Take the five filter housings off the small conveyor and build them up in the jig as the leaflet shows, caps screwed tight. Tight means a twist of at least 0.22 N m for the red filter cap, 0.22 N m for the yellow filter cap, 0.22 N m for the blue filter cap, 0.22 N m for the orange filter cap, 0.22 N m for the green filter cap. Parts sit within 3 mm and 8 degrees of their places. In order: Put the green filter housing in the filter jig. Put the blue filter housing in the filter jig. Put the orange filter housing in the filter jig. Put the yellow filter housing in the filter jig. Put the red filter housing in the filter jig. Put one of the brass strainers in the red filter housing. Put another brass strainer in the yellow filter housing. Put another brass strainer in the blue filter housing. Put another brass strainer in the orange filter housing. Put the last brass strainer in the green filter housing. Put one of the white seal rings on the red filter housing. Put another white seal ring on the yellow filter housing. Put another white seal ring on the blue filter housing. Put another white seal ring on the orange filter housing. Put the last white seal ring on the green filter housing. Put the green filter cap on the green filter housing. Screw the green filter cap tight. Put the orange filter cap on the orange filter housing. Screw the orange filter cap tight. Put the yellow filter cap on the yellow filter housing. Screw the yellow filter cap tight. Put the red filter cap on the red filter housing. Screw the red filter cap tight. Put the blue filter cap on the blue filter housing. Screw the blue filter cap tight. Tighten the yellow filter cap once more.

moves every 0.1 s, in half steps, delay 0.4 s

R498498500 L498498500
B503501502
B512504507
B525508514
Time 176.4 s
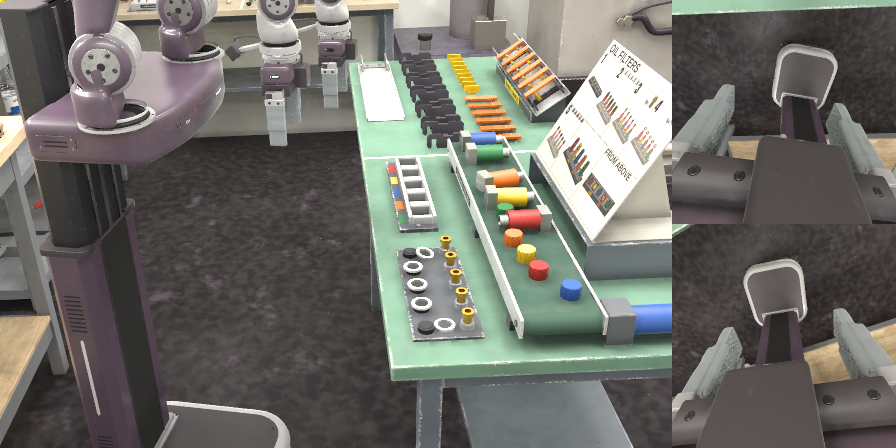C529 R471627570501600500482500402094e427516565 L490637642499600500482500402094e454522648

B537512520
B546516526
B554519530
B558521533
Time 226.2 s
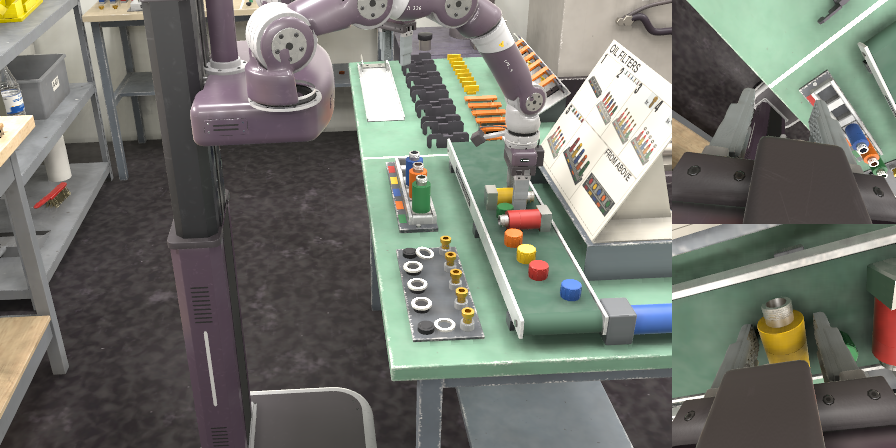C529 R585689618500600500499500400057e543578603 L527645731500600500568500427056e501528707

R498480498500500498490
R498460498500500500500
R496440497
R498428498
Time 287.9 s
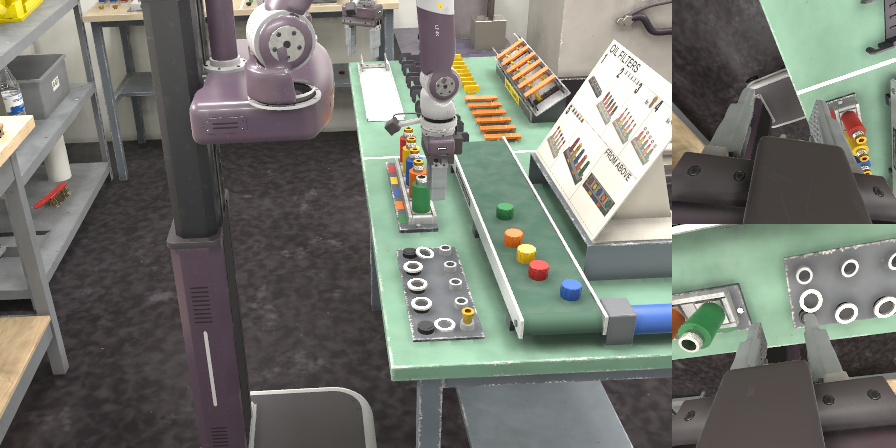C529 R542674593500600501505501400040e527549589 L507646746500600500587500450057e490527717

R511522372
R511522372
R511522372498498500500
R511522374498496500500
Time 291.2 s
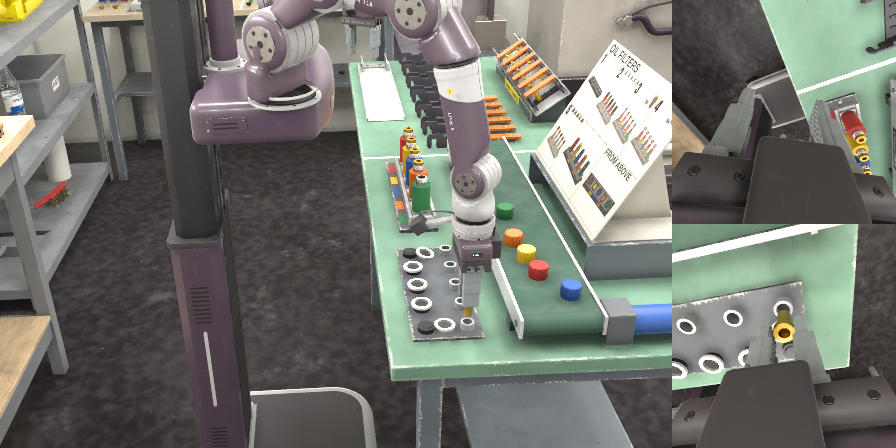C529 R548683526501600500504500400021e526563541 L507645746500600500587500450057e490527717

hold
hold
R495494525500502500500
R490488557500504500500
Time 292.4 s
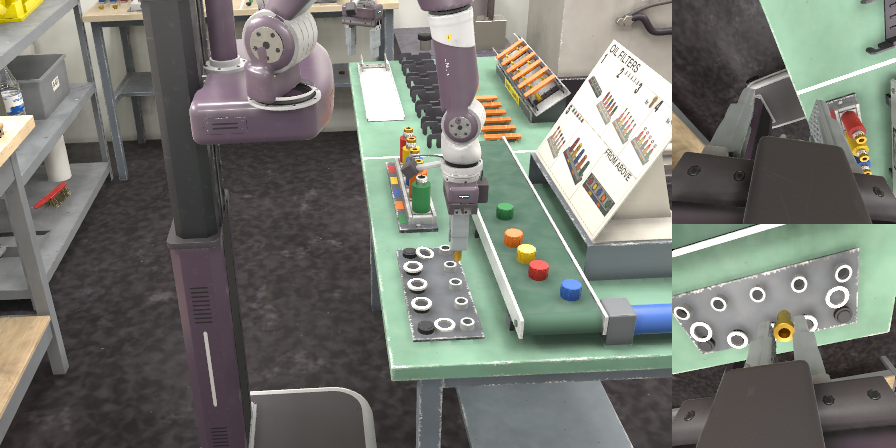C529 R545673556500600499498499400021e526549561 L507646746500600500587500450057e490527717

R482480619502494500500
R484480619504494501500
R484480621504494503500
R484480621502494502500
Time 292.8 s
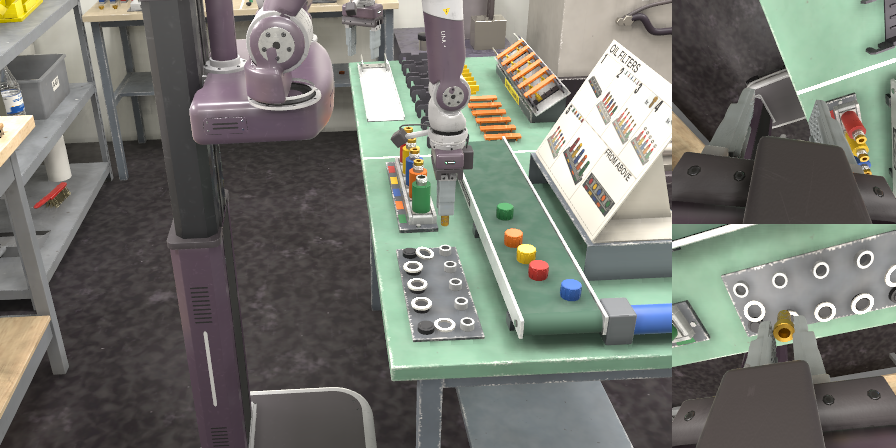C529 R542669581501600498501498400021e525544581 L507646746500600500587500450057e490527717

R484482617
R485482613
R485486595504502501500
R490488573
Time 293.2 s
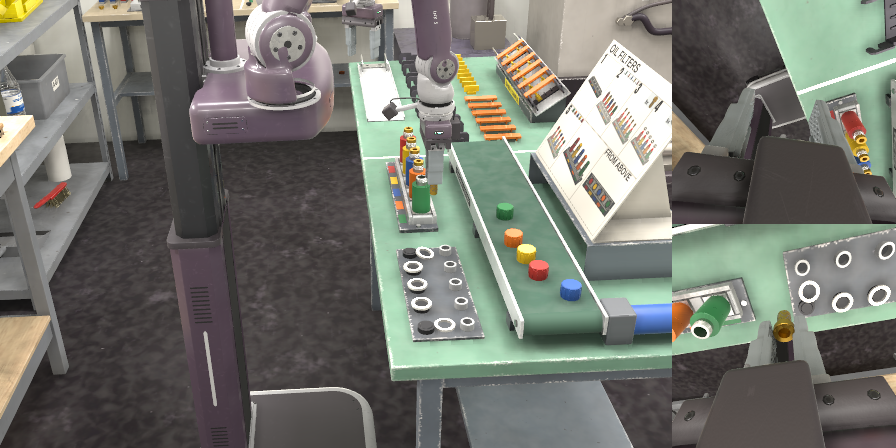C529 R539665607500600498505498400021e520541599 L507646746500600500587500450057e490527717

R495494540
hold
R498498500
hold
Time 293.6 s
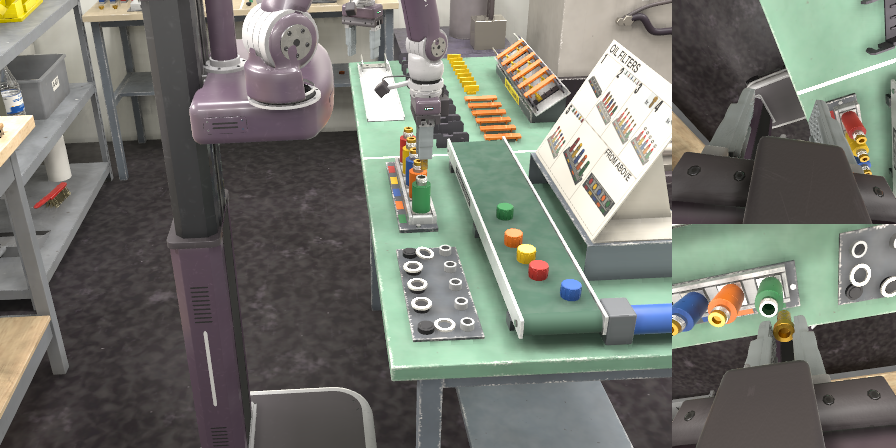C529 R536662627500600499504499400021e514541611 L507646747500600500587500450057e490527717

R498500498
R498512498
R499524496
R499536496
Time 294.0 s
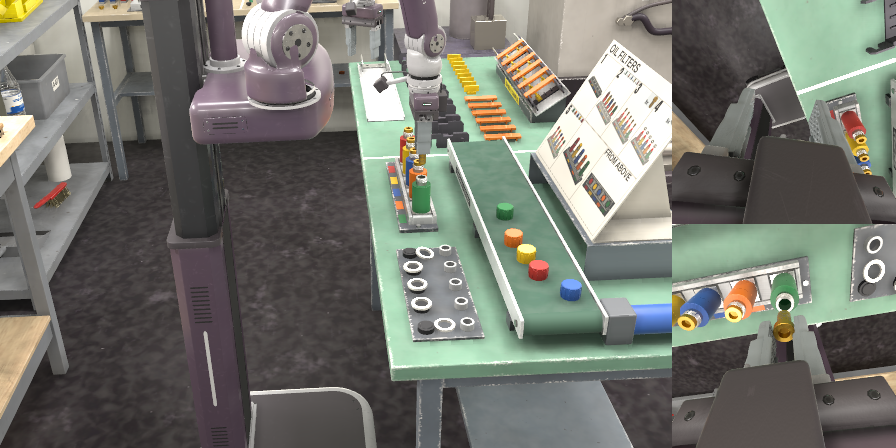C529 R536662629500600500504500400021e514541612 L507645746500600500587500450057e490527717

R499540496
R498540498
R498536498
R496530497
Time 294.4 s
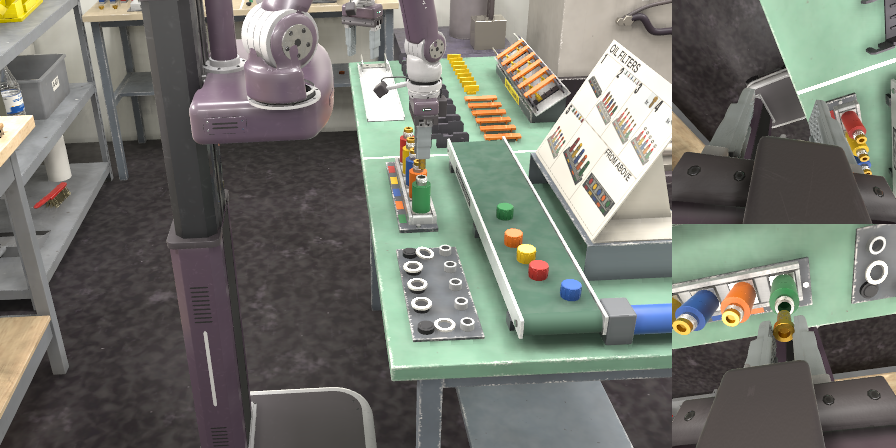C529 R536667629500600500504500400021e516545613 L507646746500600500587500450057e490527717

R496524497
R498512498
hold
R498500498
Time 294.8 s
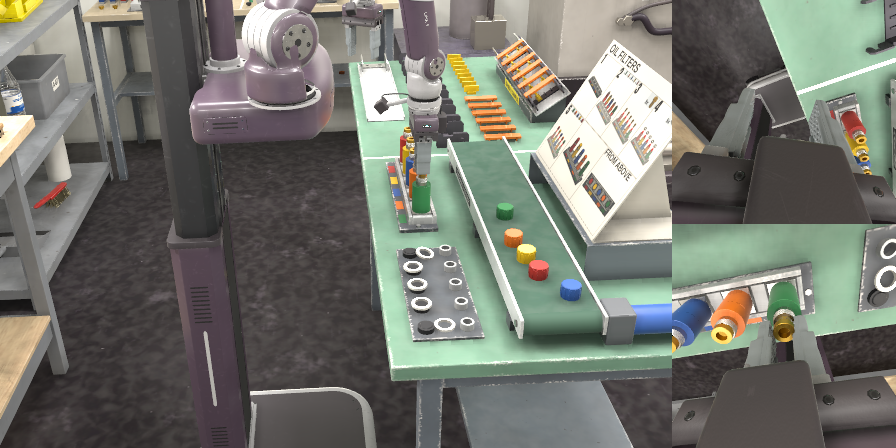C529 R536675629500600500504500400021e519552615 L507646746500600500587500450057e490527717

hold
R498500498500500500519
hold
hold
hold
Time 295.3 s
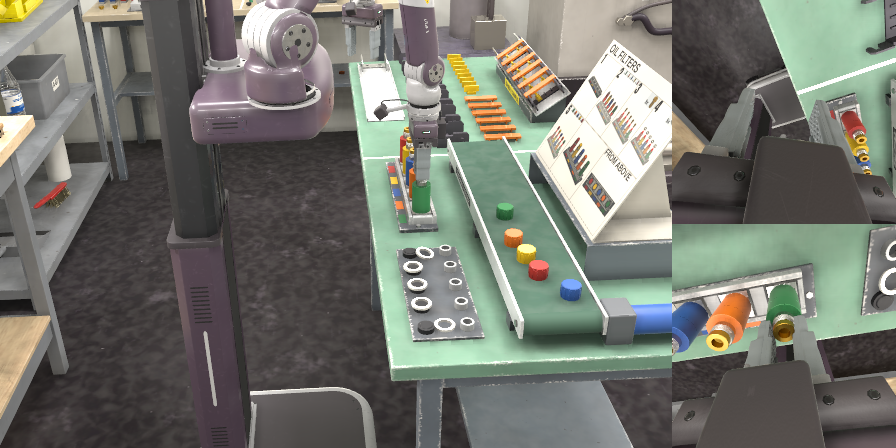C529 R536677629500600500504500400021e519553616 L507646746500600500587500450057e490527717

R498494498
R498478498
R497460492500502500513
R497454475499506504500
R498462453499510506500
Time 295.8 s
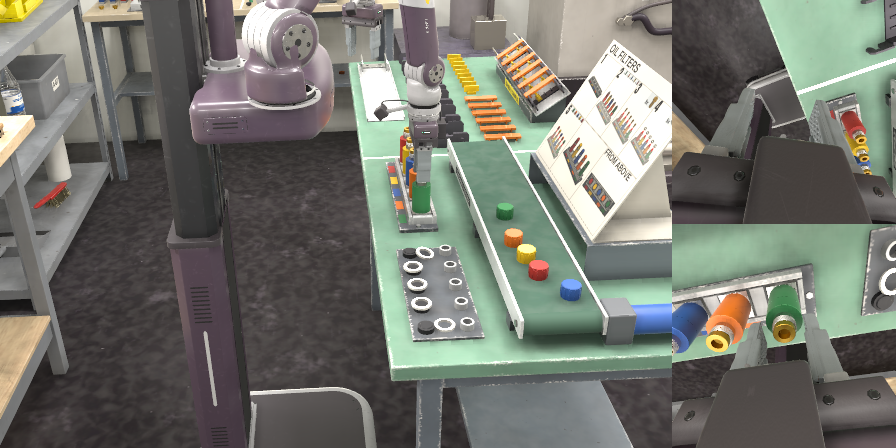C529 R536677629500600500504500400040e519553616 L507646746500600500587500450057e490527717

R496488427498514512500
R495518406500520516500
R495546400502522518500
R497564405502522518500
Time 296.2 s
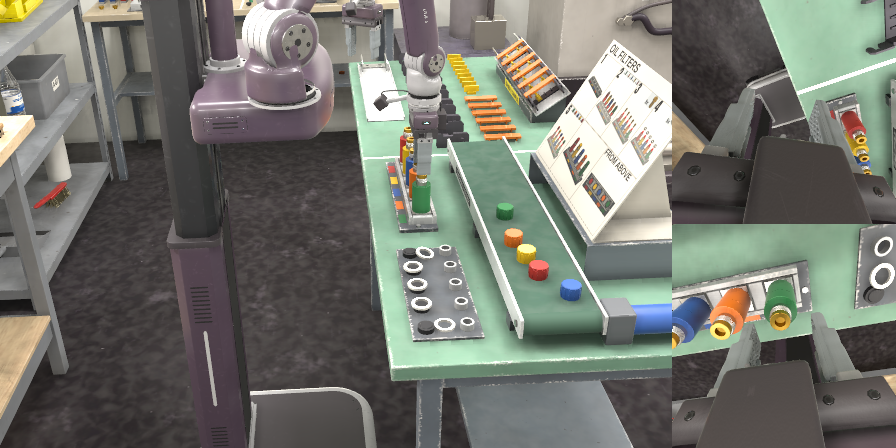C529 R536669625498600500501500400053e518546611 L507646746500600500587500450057e490527717

R494574412502522516500
R493576418504522515500
R493568432504518513500
R495552447503514508500
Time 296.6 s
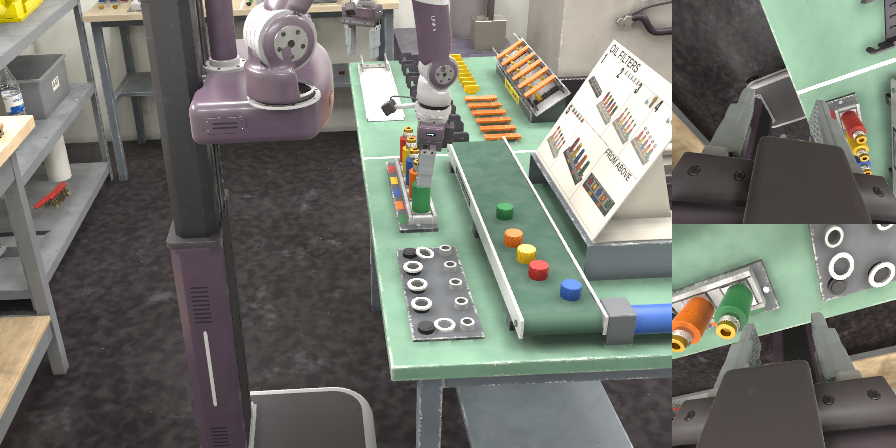C529 R536675607487599502488500401053e527553597 L507645746500600500587500450057e490527717

R496528469501508504500
hold
hold
R498500500
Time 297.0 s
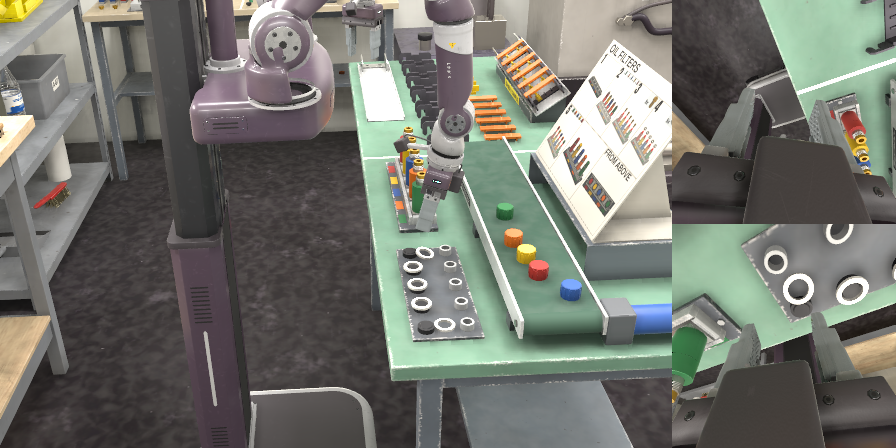C529 R535689591476597508474502404053e535567584 L507646746500600500587500450057e490527717

R498504498
R498524498
R498544498
R498546498
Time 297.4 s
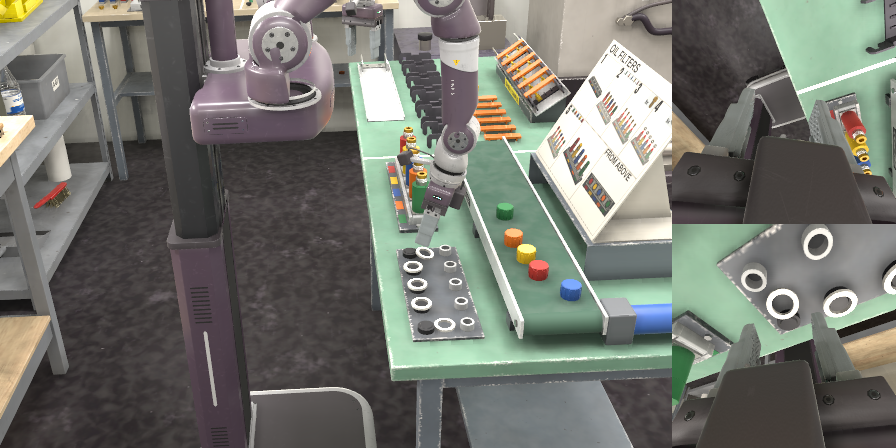C529 R535692589476597509471502404053e536568583 L507646746500600500587500450057e490527717

R498536498
R498520500
hold
hold
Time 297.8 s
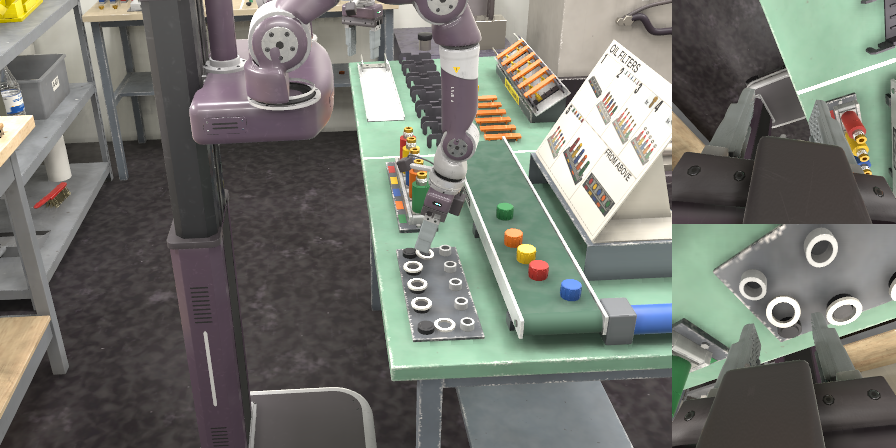C529 R535698589475597509471501404053e537575583 L507646746500600500587500450057e490527717

R498498498
hold
R498500498500500500460
R498500498500500500460
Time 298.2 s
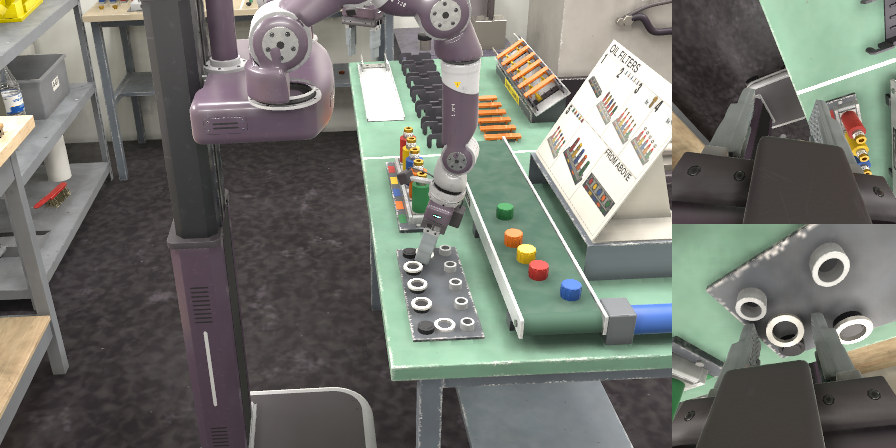C529 R535702589476597509471501404053e537578583 L507646746500600500587500450057e490527717

R498498498500500500464
hold
R498488498
R498472498
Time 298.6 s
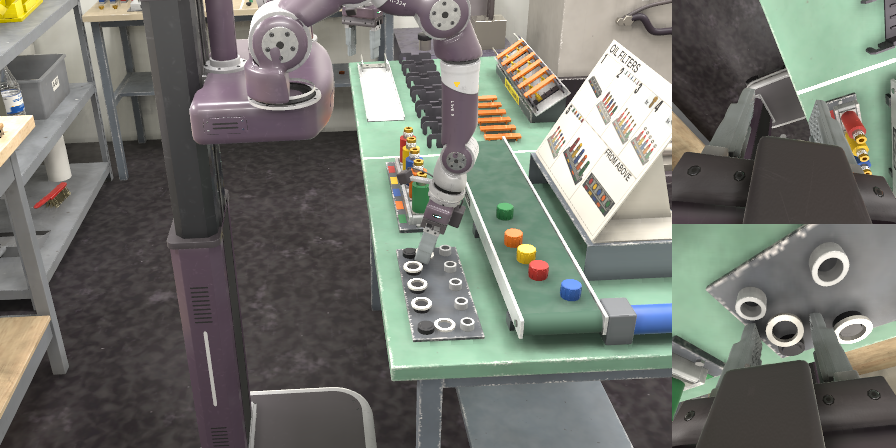C529 R535702589476597509471501404036e538578583 L507646746500600500587500450057e490527717

R498452498
R498436500
R498434500
R496442499
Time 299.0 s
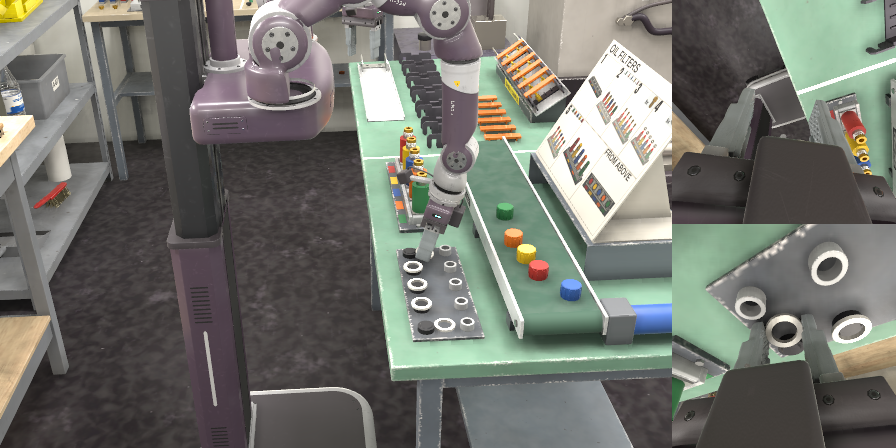C529 R535700589476597509471501404036e537575583 L507646746500600500587500450057e490527717

R498462498
R498482498
hold
hold
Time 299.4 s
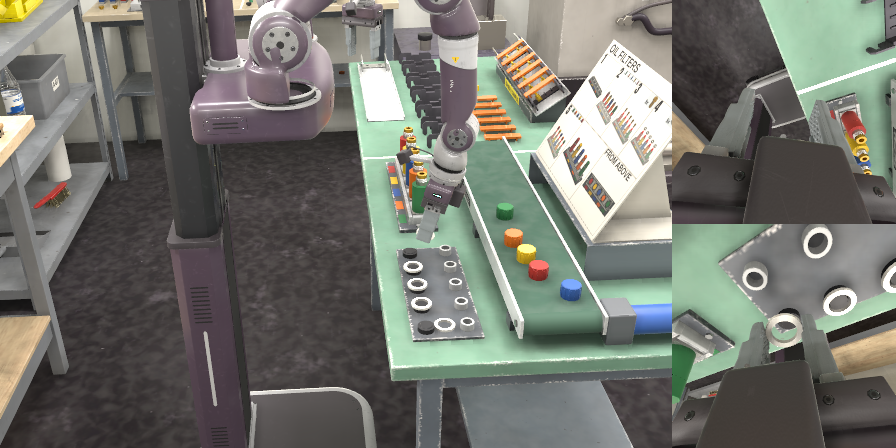C529 R535686589476597509471502404036e534563583 L507646746500600500587500450057e490527717

hold
R497484524498494498500
R497466550497488495500
R498450576495482493500
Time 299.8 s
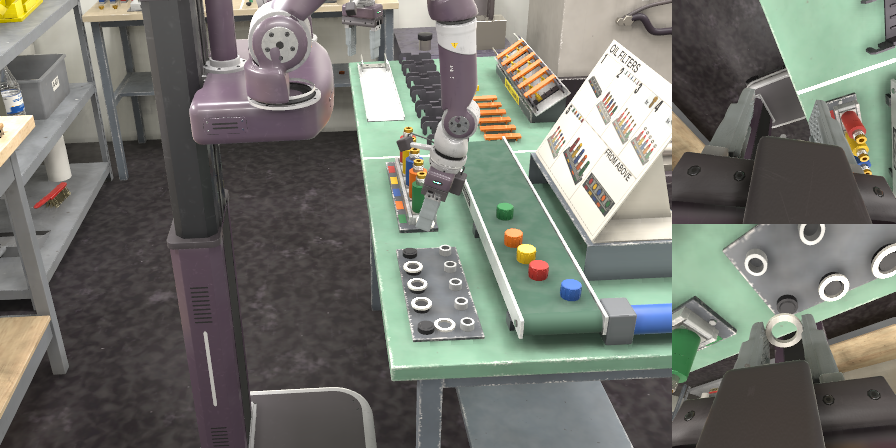C529 R535684589475597509471501404036e534561583 L507646746500600500587500450057e490527717

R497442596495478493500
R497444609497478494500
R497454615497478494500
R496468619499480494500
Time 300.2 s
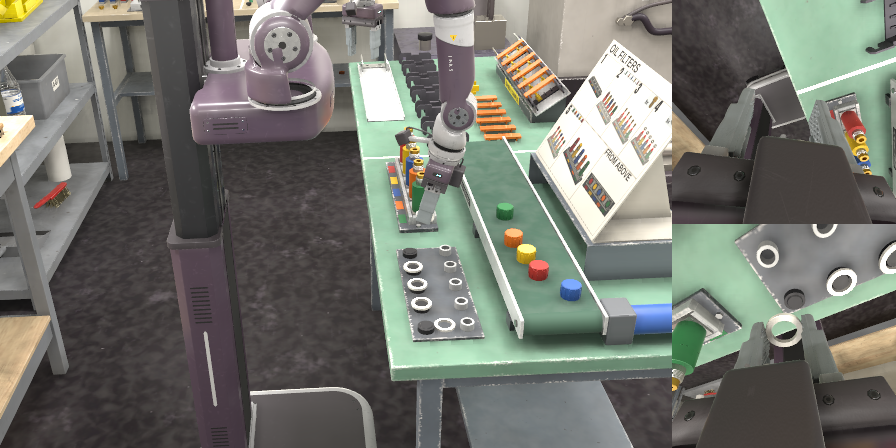C529 R535680596477597505477500403035e530555592 L507645746500600500587500450057e490527717

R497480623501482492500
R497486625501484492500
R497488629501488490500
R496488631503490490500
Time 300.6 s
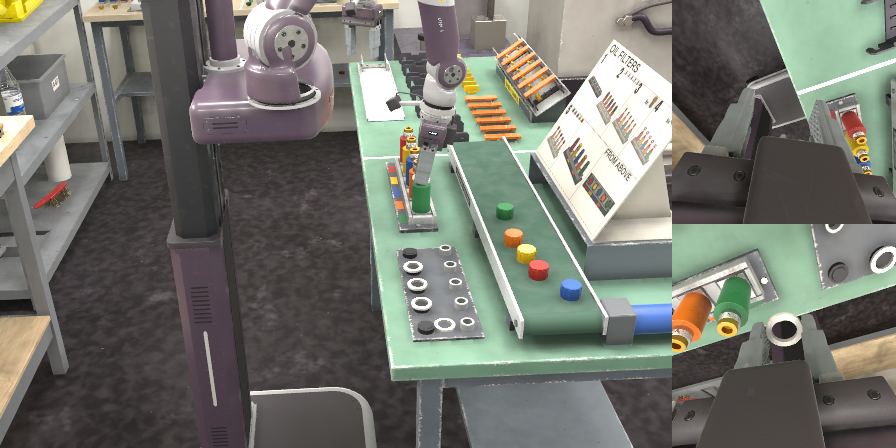C529 R535669623484599497495496400035e521548610 L507646746500600500587500450057e490527717

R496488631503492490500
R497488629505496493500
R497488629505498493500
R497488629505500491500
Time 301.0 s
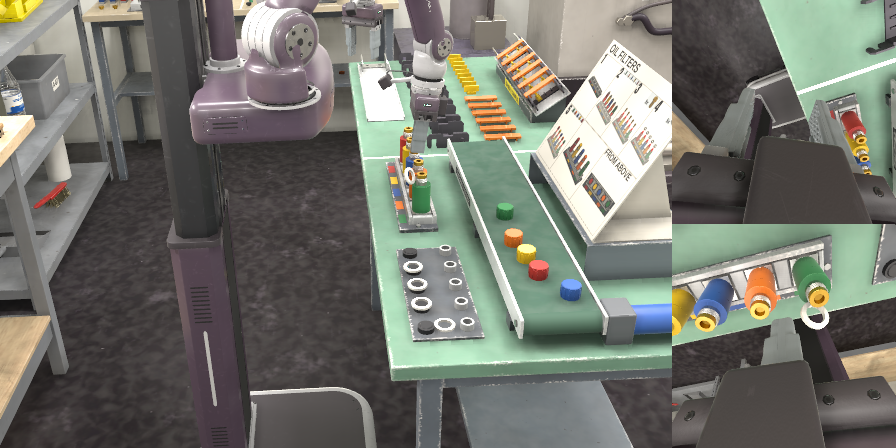C529 R534667647490599495503496400000e514551625 L507646746500600500587500450057e490527717

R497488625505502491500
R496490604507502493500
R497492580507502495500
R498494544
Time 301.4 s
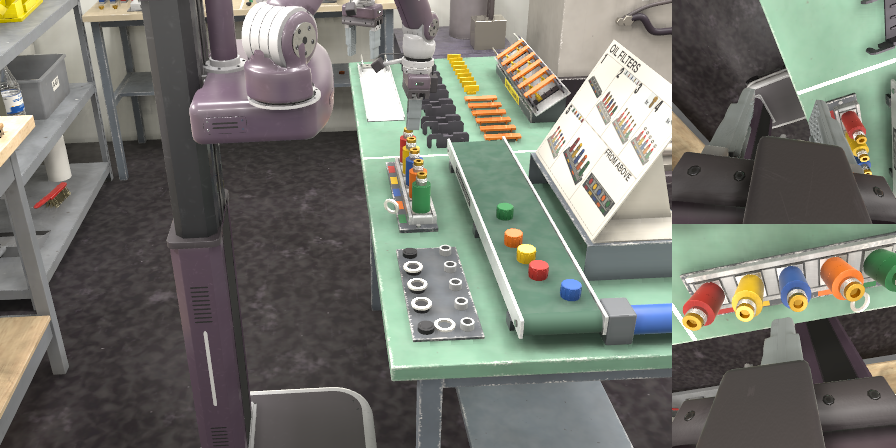C529 R534664677497600497506497400000e508558638 L507646746500600500587500450057e490527717

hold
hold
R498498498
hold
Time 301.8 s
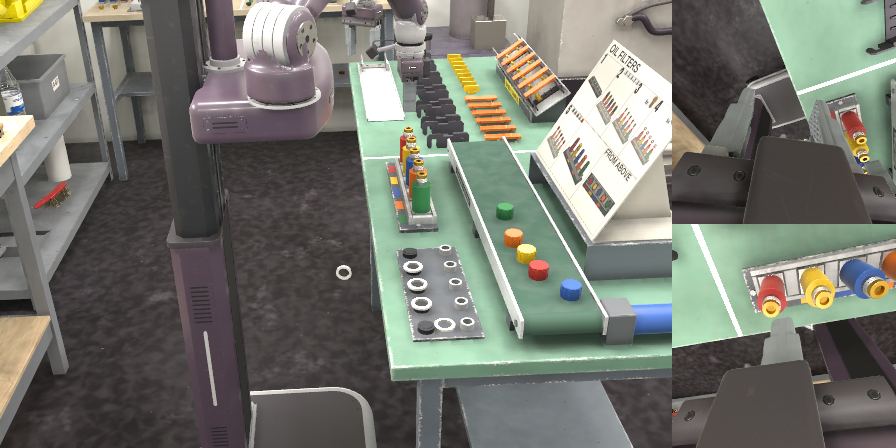C529 R534662694500600499505499400000e506566644 L507646747500600500587500450057e490527717

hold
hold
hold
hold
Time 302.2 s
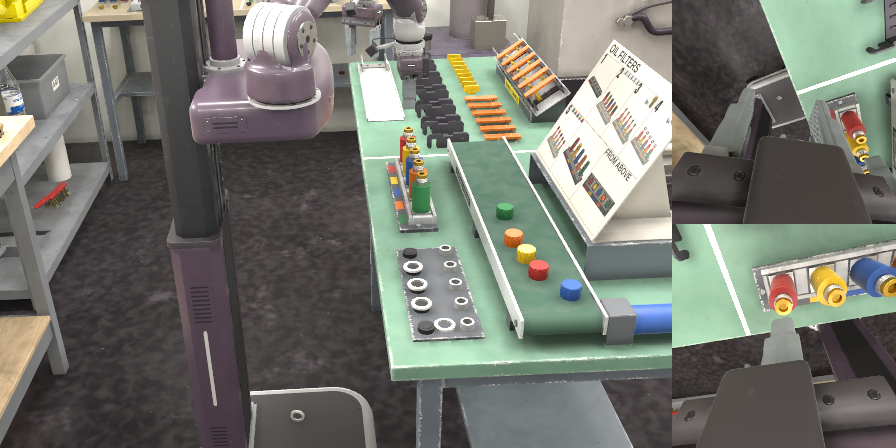C529 R534662695500600500504500400000e505566644 L507645746500600500587500450057e490527717

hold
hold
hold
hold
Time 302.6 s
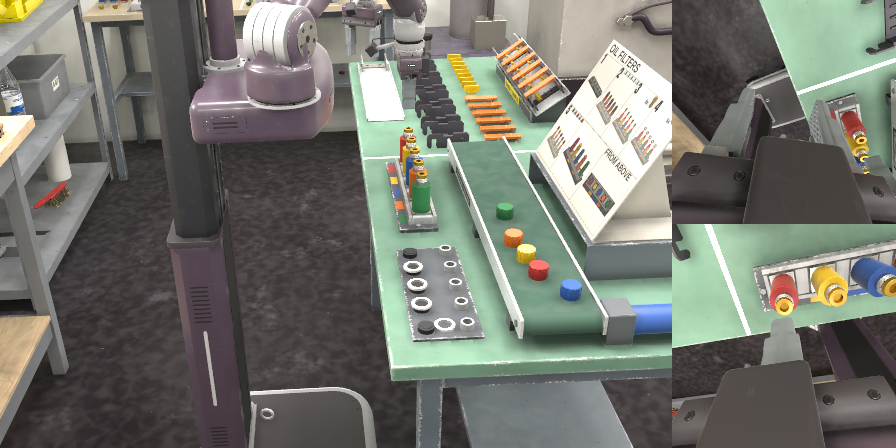C529 R534662695500600500504500400000e506566644 L507646746500600500587500450057e490527717

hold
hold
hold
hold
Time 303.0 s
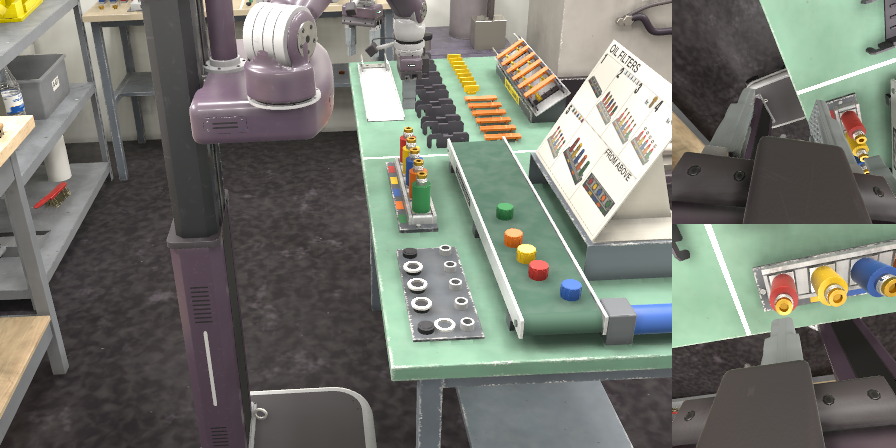C529 R534662695500600500504500400000e506566644 L507646746500600500587500450057e490527717

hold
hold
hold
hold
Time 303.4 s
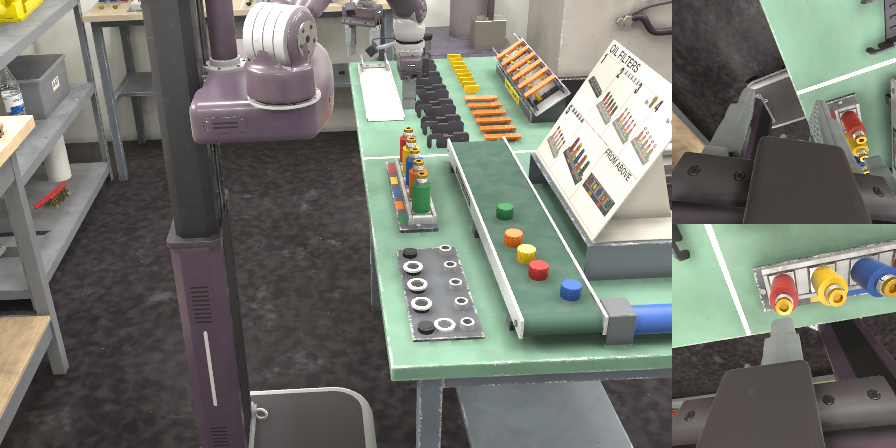C529 R534662695500600500504500400000e506566644 L507646746500600500587500450057e490527717

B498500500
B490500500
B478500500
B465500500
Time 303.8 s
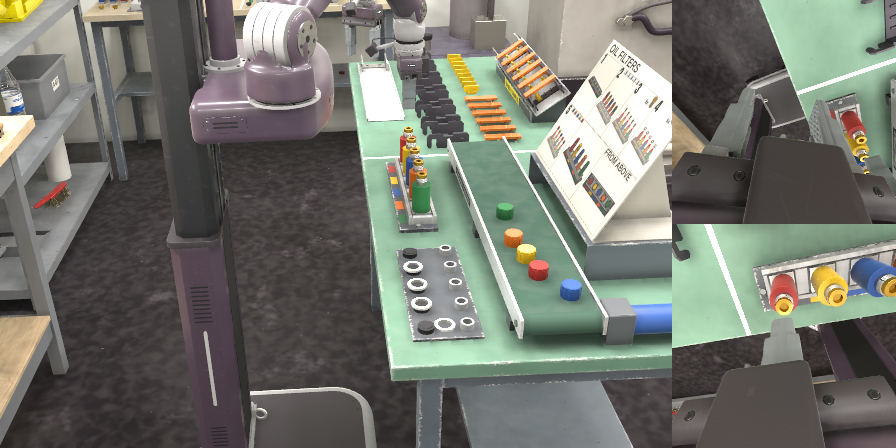C529 R534662695500600500504500400000e506566644 L507646746500600500587500450057e490527717

B454500500
B445500500
B438500500
B435500500
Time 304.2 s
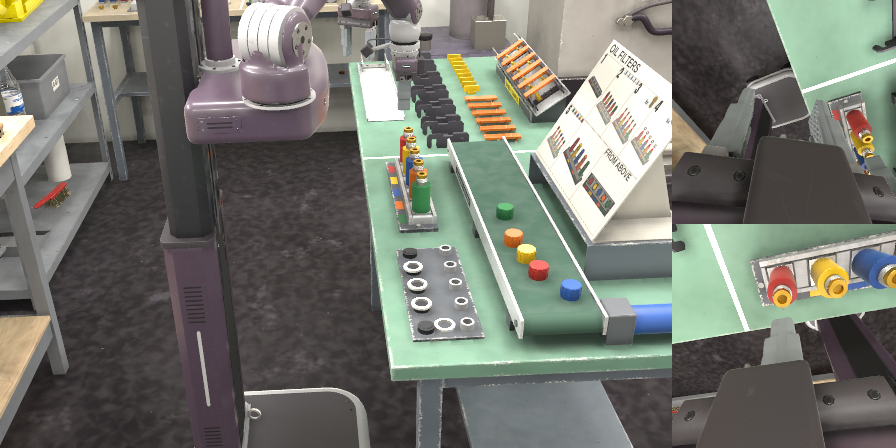C529 R526662695500600500504500400000e497566644 L500646746499600500587501450057e481527716

B434500500
B435500500
B438500500
B445500500
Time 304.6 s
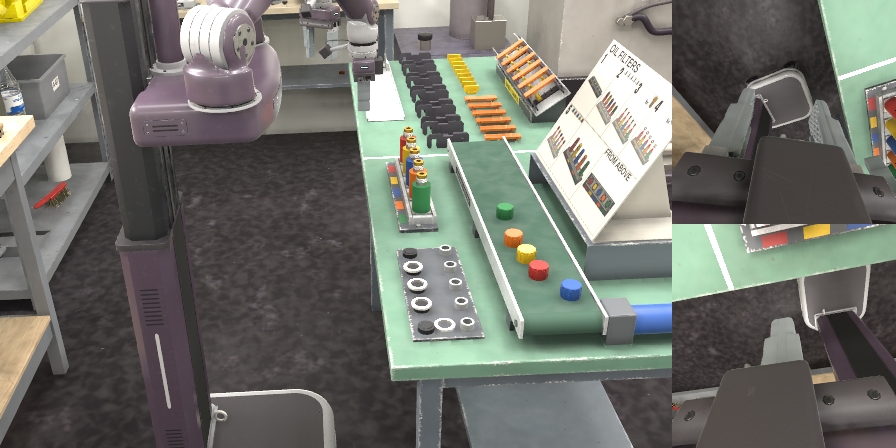C529 R496662693500600500504500400000e472566643 L470645745500600500587500450057e457527715

B454500500
B465500500
B477500500
B490500500
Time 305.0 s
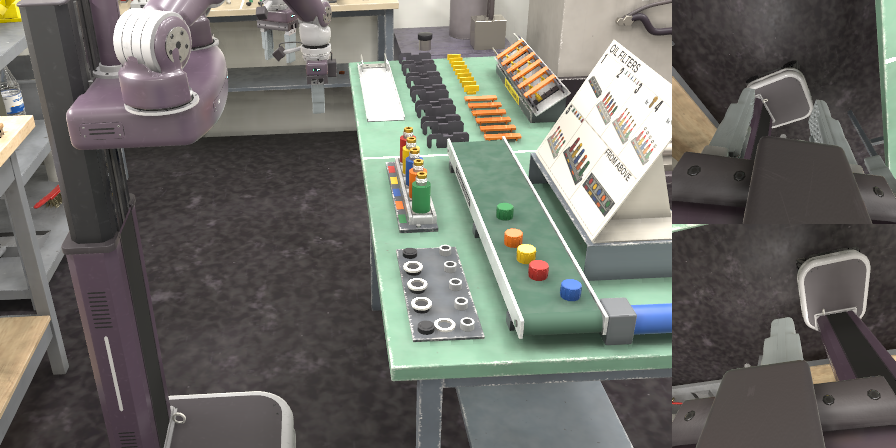C529 R474662692500600500504500400000e446566641 L447645744500600500587500450057e431527714

hold
hold
hold
hold
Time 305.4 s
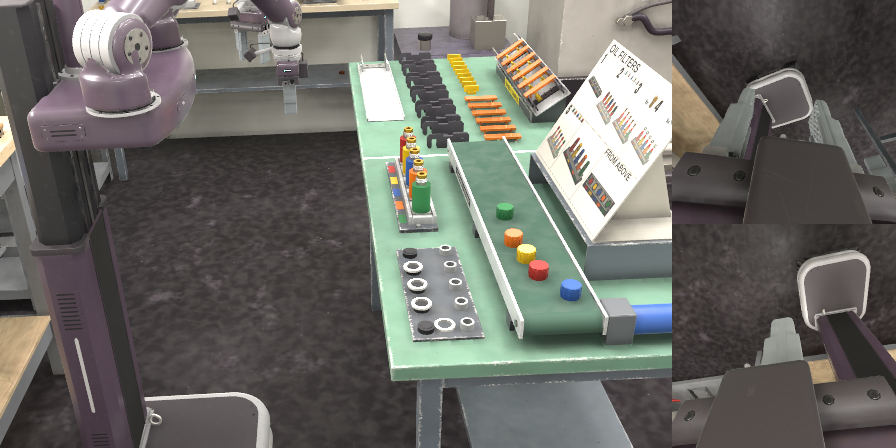C529 R463662692501600500504500400000e436566641 L436645743500600500587500450057e420527713

hold
hold
hold
hold
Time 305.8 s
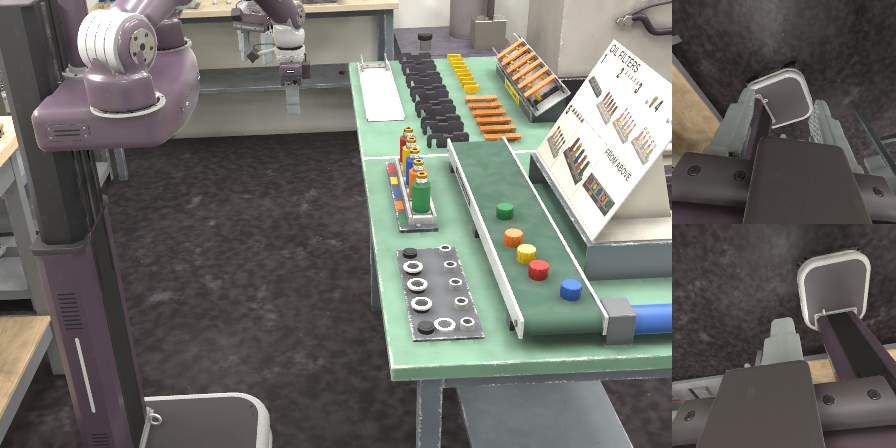C529 R464662692500600500504500400000e436566641 L438646743500600500587500450057e421527713

hold
hold
hold
R496502497 L496502497
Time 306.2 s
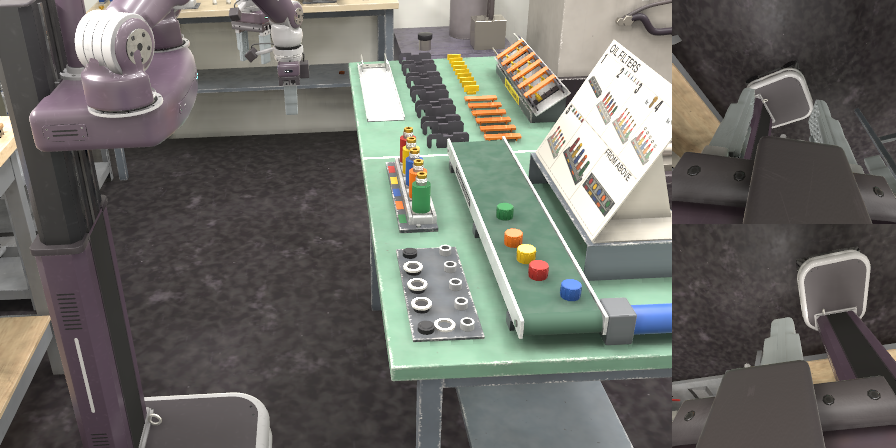C529 R464662692500600500504500400000e436566641 L438646743500600500587500450057e421527713

R498510498e500516502 L498510498e500514502
R498518498e500524500 L498518498e500522500
R498524498e500530500 L498524498e498528500
R498528498e500532502 L498528498e500532502
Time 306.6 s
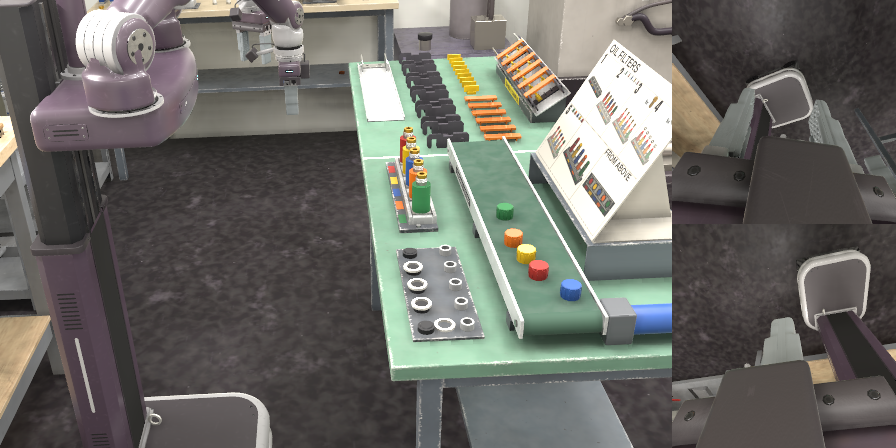C529 R464662692500600500504500400000e436566641 L438646743500600500587500450057e421527714

R498536498e500540502 L498536498e502540502
R498542498e500546502 L498542498e501544504
R498548498e500550502 L498548498e503548506
R498548498e500548502 L498546498e501548506
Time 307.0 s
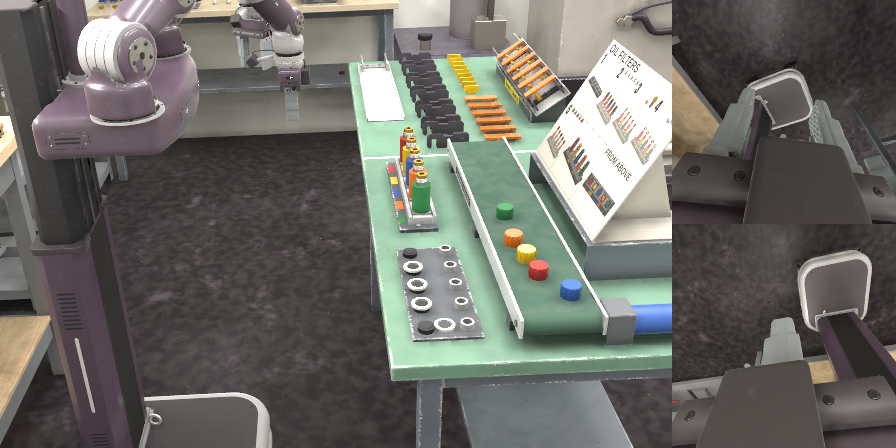C529 R464669692500600500504500400000e436572641 L438652743500600500587500450057e421533714

R498544498e500546502 L498542498e500546502
R498542498e500546500 L498540498e500546502
R498540498e500546500 L498540498e500544502
R498542498e500546502 L498542498e501546504
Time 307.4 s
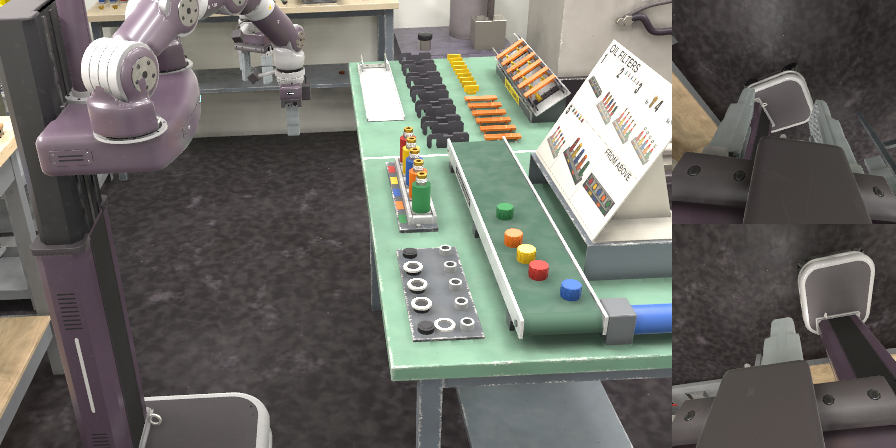C529 R464678692500600500504500400000e436582641 L438661743500600500587500450057e421543714

R498538498e500544502 L498540498e500544502
R498540498e500544500 L498540498e500544502
R498540498e500546500 L498540498e500544502
R498540498e500544502 L498540498e500544502
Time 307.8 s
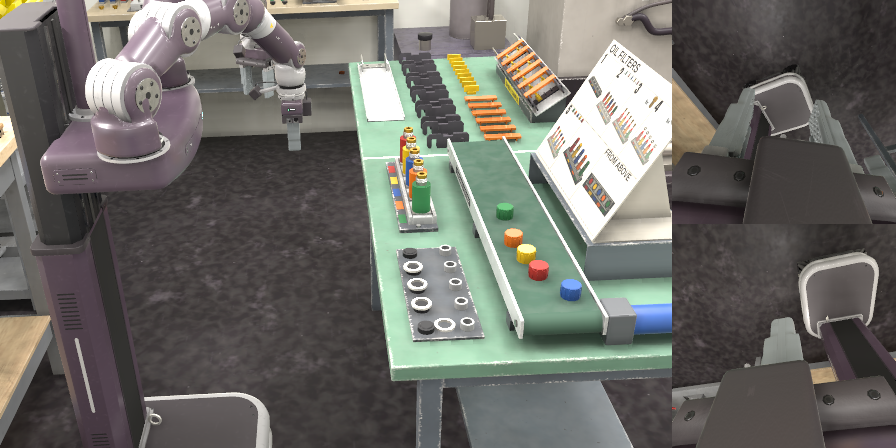C529 R464687692500600500504500400000e436591641 L438671743500600500587500450057e421552714

R498540498e500544502 L498540498e500544502
R498540498e500544502 L498540498e500544502
R498538498e500544500 L498538498e500542502
R498538498e500542500 L498538498e500542502
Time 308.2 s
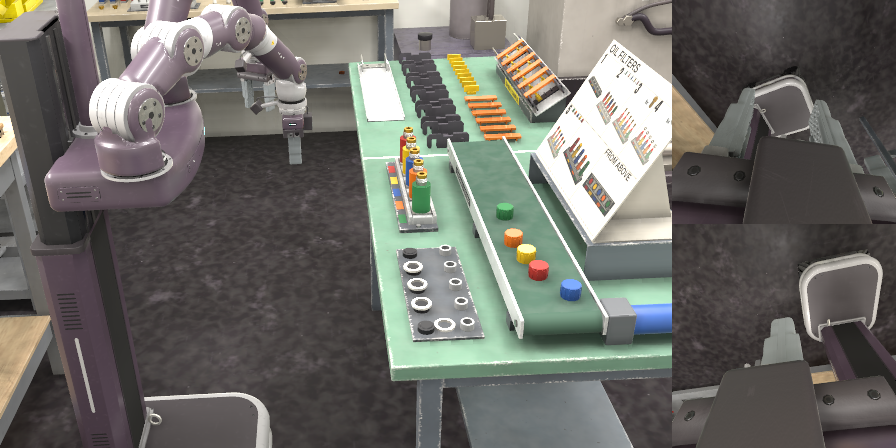C529 R464696692500600500504500400000e436600641 L438680743500600500587500450057e421561714

R498538498e500542502 L498538498e500542502
R498540498e500544502 L498538498e500542502
R498538498e500544500 L498538498e500542502
R498538498e500544500 L498538498e500542502
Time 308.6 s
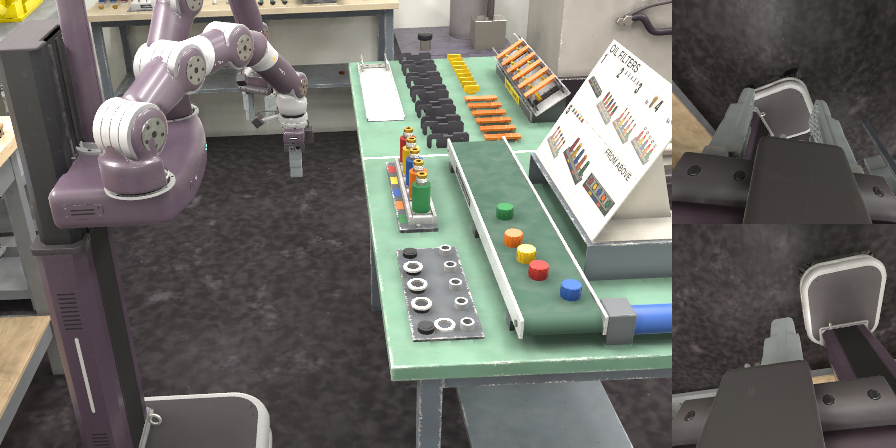C529 R464705692500600500504500400000e436609641 L438689743500600500587500450057e421570714

R498538498e500542502 L498538498e500542502
R498538498e500542502 L498538500e500542502
R498538498e500542502 L498538500e500542502
R498538500e500542502 L498538498e500542502
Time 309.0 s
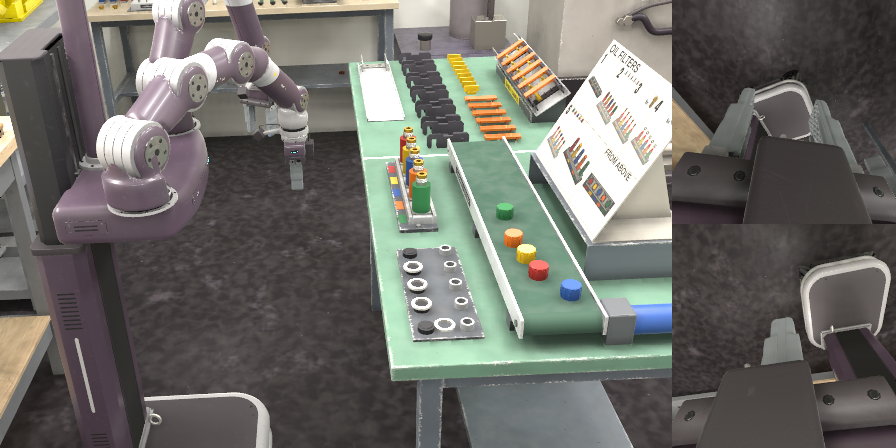C529 R464714692500600500504500400000e436617641 L438697743500600500587500450057e421578714

R498538498e500542502 L498536498e500540502
R498538498e500542500 L498536498e500540502
R498536498e500542500 L498536498e500540502
R498536498e500542500 L498536498e500542502
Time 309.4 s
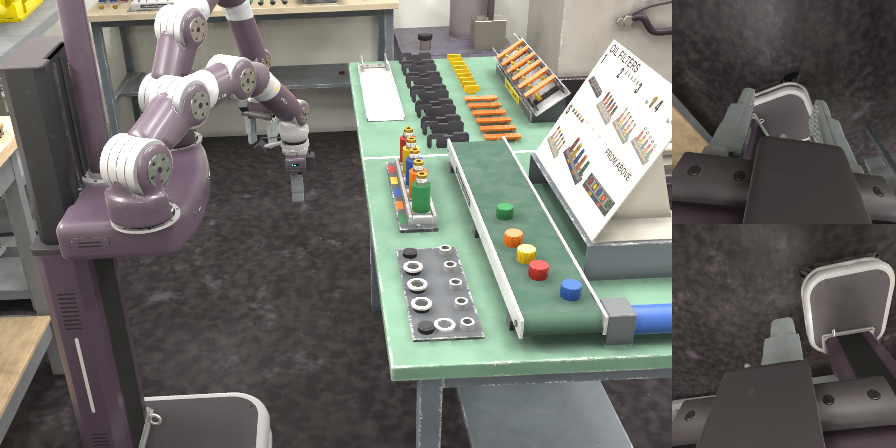C529 R464722692500600500504500400000e436626641 L438706743500600500587500450057e421587714

R498538498e500542502 L498540498e500542502
R498538498e500542502 L498538498e500542502
R498540498e500542502 L498538498e500542502
R498538500e500544502 L498538498e500542502
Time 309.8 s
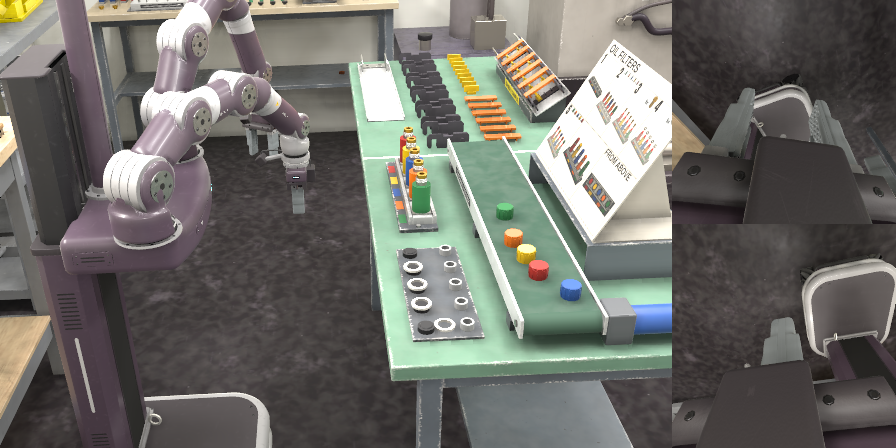C529 R464732692500600500504500400000e436634641 L438715743500600500587500450057e421595714

R498540498e500544502 L498538500e500542502
R498536498e500542500 L500538500e500542502
R498538498e500542500 L500538498e500542502
R500538500e500542502 L498538498e500542502
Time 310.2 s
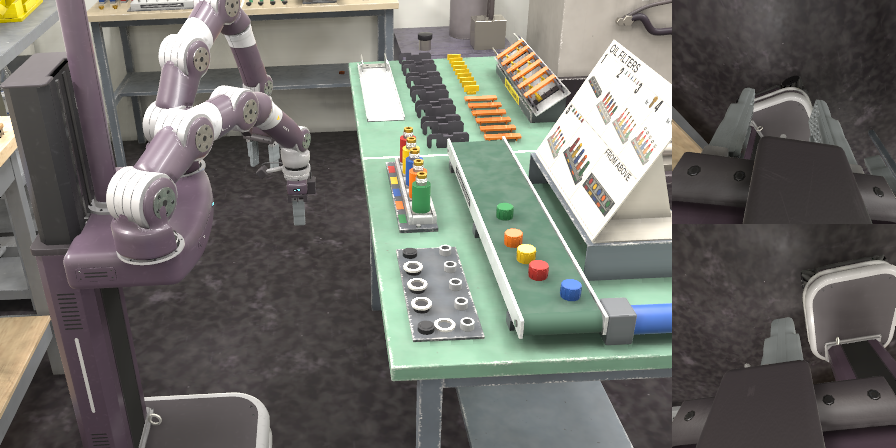C529 R464739692500600500504500400000e436643641 L437723743500600500587500450057e421604714

R498538498e500542502 L498536498e500540502
R498538498e500542500 L498538498e500540502
R498538498e500542500 L498538498e500542502
R498538498e500542502 L498538498e500542502
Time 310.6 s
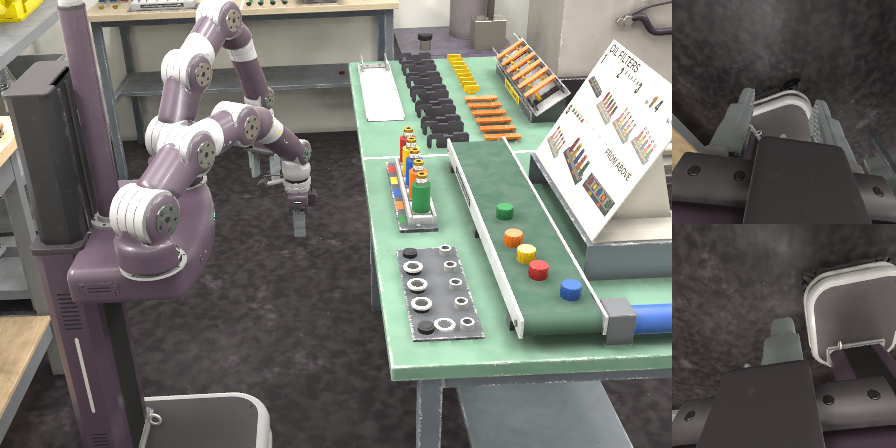C529 R464749692500600500504500400000e436651641 L438732743500600500587500450057e421612714

R498534498e500540500 L498534500e498540500
R500528500e500536500 L498528500e497536495
R500522500e500530500 L498522498e497530495
R498516498e500522500 L500514498e498520498
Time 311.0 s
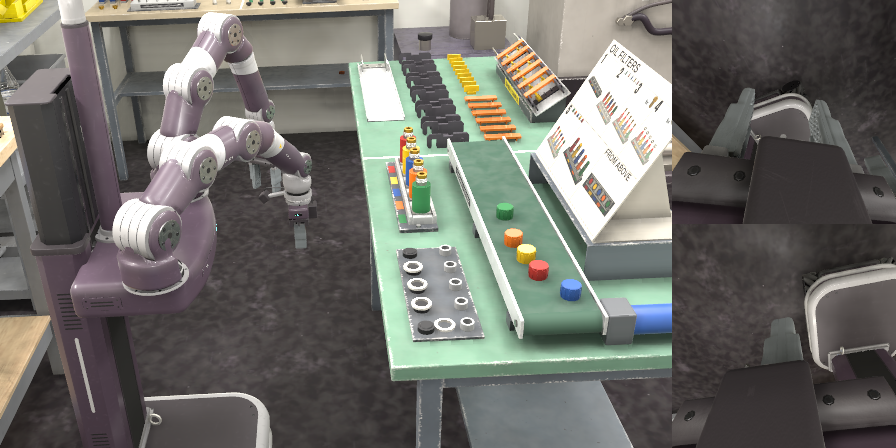C529 R464756692500600500504500400000e436660641 L438740743500600500587500450057e421621714

R498508498 L500508498
R498504498
hold
hold
